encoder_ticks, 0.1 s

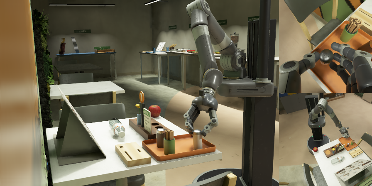R joints -30 39 38 127 42 -32 50, 326 540 813, 29 60 -74, 90 -44 0, 32, tips 0 -26 175, 30 22 177, 0 30 178, -30 23 177. Torso joints 679. Base. Camera 482 1778 1214, 7 -98 -18, -100 -7 -3
1708,2493,2479,3493,2523,1684,2615,32,0,-26,175,30,22,177,0,30,178,-30,23,177,679,0,0,2048

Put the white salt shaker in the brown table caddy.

1707,2485,2479,3494,2527,1691,2612,17,0,-17,172,30,18,176,0,19,175,-30,19,176,679,0,0,2048
